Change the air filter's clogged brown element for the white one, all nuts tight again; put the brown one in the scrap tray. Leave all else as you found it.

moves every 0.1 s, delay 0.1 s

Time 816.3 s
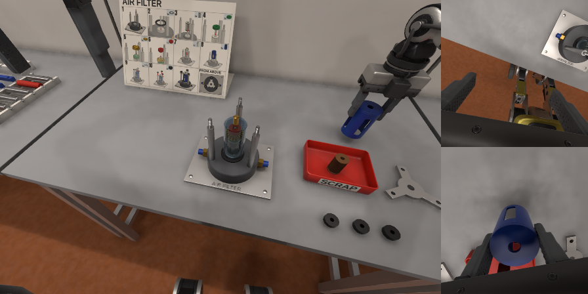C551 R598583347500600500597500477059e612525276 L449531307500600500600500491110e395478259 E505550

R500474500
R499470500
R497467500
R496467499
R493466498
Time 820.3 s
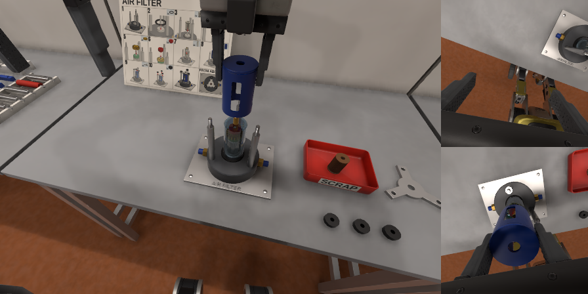C551 R508544324500600500597500477059e573499294 L449531307500600500600500491110e395478259 E505550

R501504500
hold
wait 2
R500502500
R500504499
R500506499
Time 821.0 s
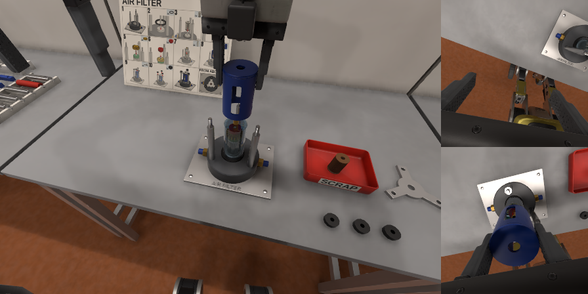C551 R509546324500600500597500477059e574500294 L449531307500600500600500491110e395478259 E505550

R499506499
R499506500
R500505500
R500505500
R500505500
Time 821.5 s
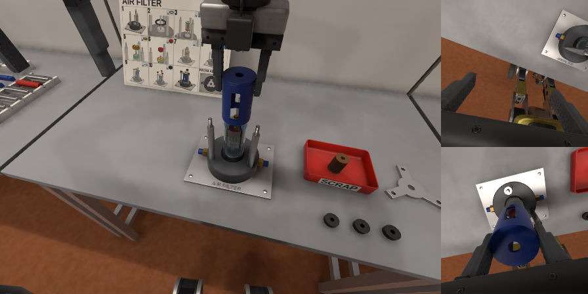C551 R508549323500600500597500477059e574502294 L449531307500600500600500491110e395478259 E505550

R500506500
R500506500
R500506500
R500505500
R500505500
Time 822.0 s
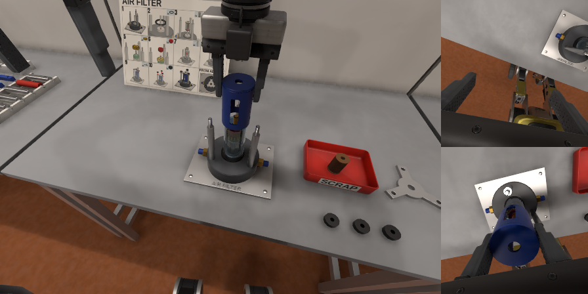C551 R508552323500600500597500477059e575503295 L449531307500600500600500491110e395478259 E505550

R500506500
R500506500
R499506500
R499506500
R500506499
